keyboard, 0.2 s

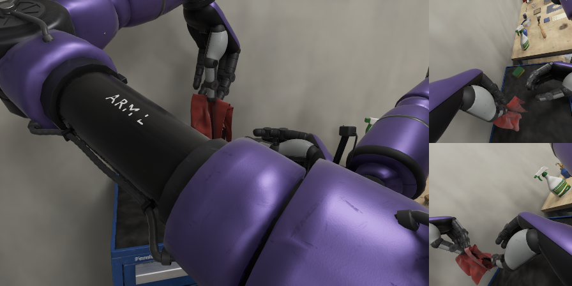R 129 236 750, -84 0 55, 55 0 84, 37, tips 26 50 218, 37 113 220, 7 113 219, -22 114 212, -48 118 191. L 7 127 816, -9 99 -14, -54 -17 -82, 0, tips 26 -71 217, 37 -95 220, 7 -89 219, -22 -88 212, -49 -92 191. Camera 431, 2 32 95, 100 -5 0

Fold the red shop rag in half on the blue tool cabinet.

-
